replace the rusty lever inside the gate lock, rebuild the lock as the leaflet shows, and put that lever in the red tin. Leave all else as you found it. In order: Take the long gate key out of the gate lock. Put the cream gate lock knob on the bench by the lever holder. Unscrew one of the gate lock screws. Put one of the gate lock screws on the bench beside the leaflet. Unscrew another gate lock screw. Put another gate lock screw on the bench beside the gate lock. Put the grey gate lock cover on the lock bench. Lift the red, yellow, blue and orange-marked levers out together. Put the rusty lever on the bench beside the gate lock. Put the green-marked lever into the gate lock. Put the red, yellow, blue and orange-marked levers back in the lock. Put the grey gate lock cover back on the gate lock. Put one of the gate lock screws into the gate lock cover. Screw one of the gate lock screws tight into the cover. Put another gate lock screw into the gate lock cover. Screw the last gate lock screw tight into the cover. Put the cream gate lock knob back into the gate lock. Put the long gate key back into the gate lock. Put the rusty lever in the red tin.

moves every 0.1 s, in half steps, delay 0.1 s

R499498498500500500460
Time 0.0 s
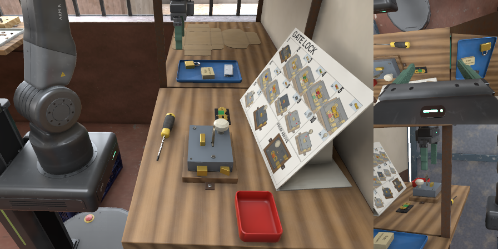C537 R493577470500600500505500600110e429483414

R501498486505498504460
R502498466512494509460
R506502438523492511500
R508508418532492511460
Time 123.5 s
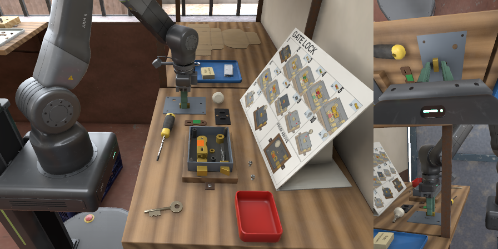C537 R496630453500600500504500600028e450494431

hold
R499498498500500500472
hold
hold
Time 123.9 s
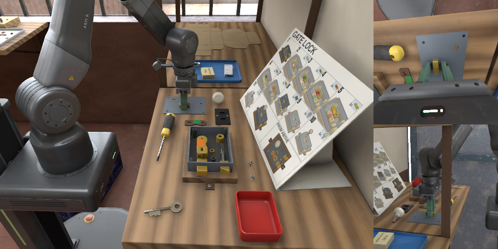C537 R496630453500600500504500600028e450494431

hold
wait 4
R499494498
R500482496502502499500
R503454482502512499500
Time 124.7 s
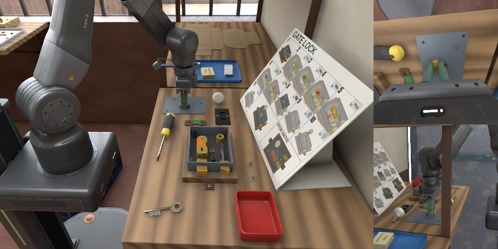C537 R496629453500600499504501600014e449493430

R506430464500524500500
R510424440500542500500
R515436418502558499500
R519452404502568499500
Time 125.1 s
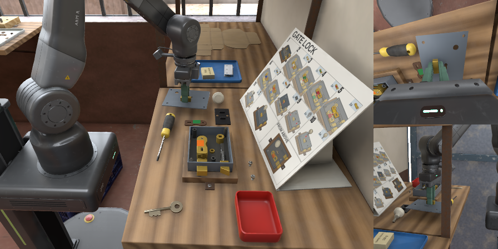C537 R498616443500600500529500596014e442487417

R519464397500572500500
R520476394498574501500
R520484394500576500500
R521490393499576498500
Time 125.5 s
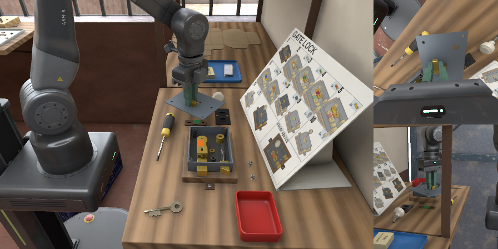C537 R502609421500600500575500566014e440484406

R520494391499574498500
R521504396500574500500
R519512404500568500500
R514520431497550499500
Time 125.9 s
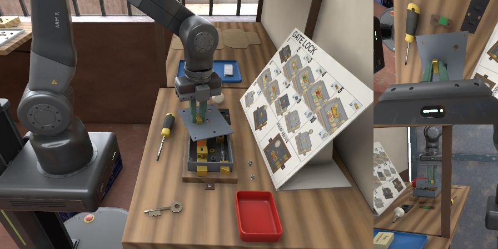C537 R507610398500600501599500515014e444485399

R507522458497530499500
R503514482
R500502496500504500500
hold
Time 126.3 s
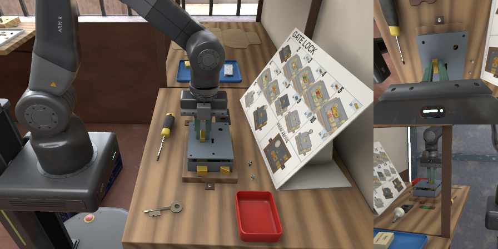C537 R509613390500600500600500496014e448486398

R497496499501500497500
hold
hold
hold
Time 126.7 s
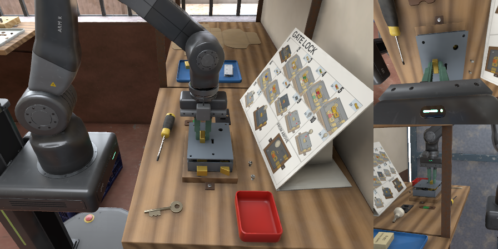C537 R509613390500600500600500495014e447486398

hold
hold
R499498503
hold
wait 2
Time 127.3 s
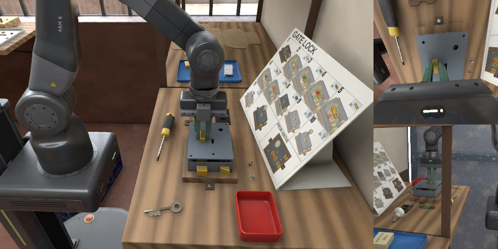C537 R509614390500600500600500495014e447486398

hold
R498500501
R498508501502500499500
R498514501
R499510498500500500500
R497504499
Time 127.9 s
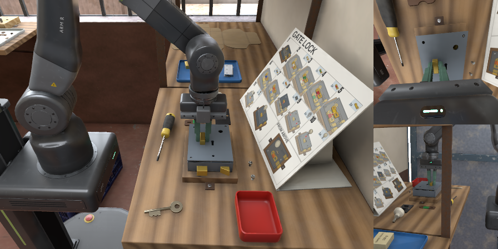C537 R509616390500600501600500495014e450487398

hold
hold
R497496499
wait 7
R497498499500500500514
hold
hold
hold
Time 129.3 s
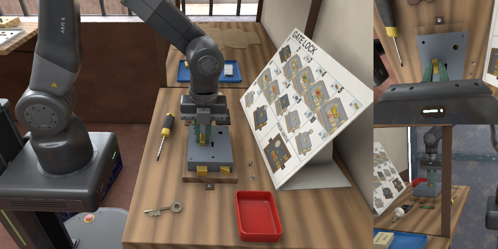C537 R509616390500600501600500495014e450487398

hold
hold
R500496500
R500482500
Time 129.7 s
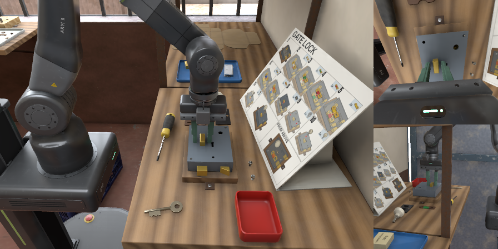C537 R509616390500600501600500495028e450487398

R502470499500494500490
R510466496500472500500
R522472494500446500500
R534482491500422500500
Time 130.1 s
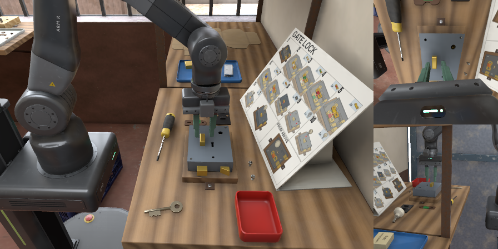C537 R511610390500600501599500517028e446485397

R539492488499408498500
R541500487499402498500
R539502488500400500500
R540506489500400500500
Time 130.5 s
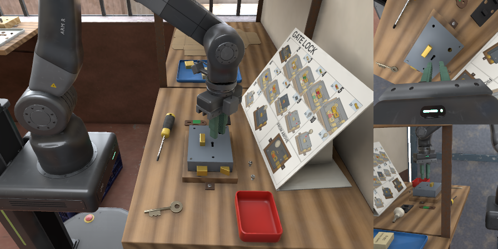C537 R520609387500600501562500579018e453488397

R542510488499398498500
R541514487499398498500
R539514488500400500500
R539518488500400500500
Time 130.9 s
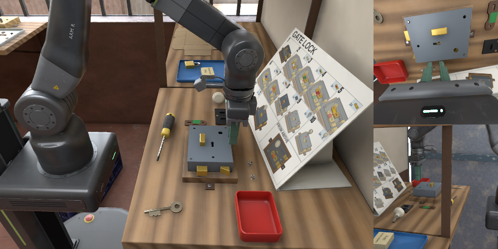C537 R530612384500600500489500599018e462492396

R539524488499400498500
R540532489501404497500
R536536490500412500500
R524536493500438500500
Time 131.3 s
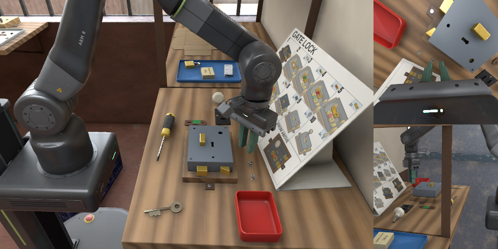C537 R539619382500600500426499567018e472498395

R511532495499466498500
R503516498499486498500
hold
R498498501
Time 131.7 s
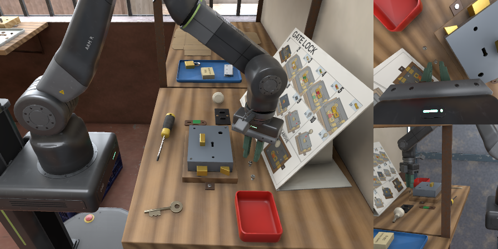C537 R541623381500600500416500555018e476501395

hold
R497502499
R499512498
R500520500
R498520501
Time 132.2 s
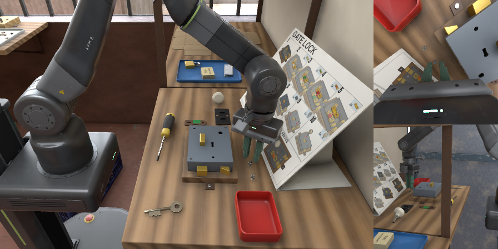C537 R541625381500600500416500555018e477502395

R497516499
R497508499
hold
R498498501
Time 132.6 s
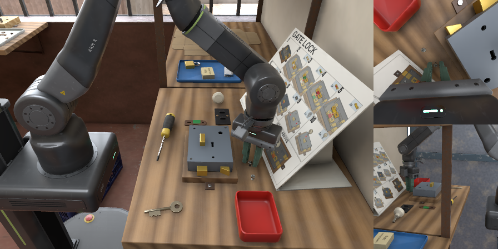C537 R541628381500600500416500555018e478503395

R498500501500500500482
hold
hold
hold
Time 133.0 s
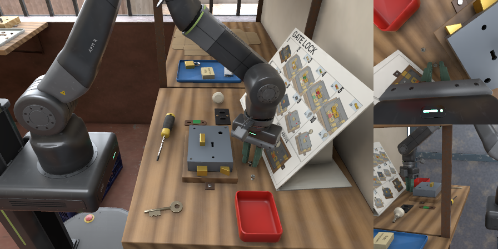C537 R541629381500600500416500555010e479503395

hold
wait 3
R499492498
R497482499500496500500
R488454507500482500500
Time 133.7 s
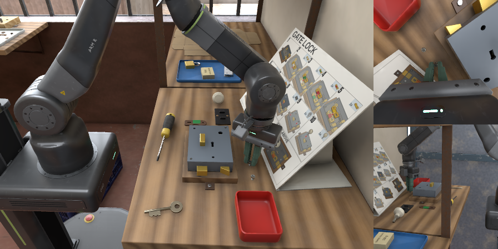C537 R541627381500600500416500554009e477502395

R476430515500462500500
R459428525500434500500
R445442533500410500500
R440460539500400500500
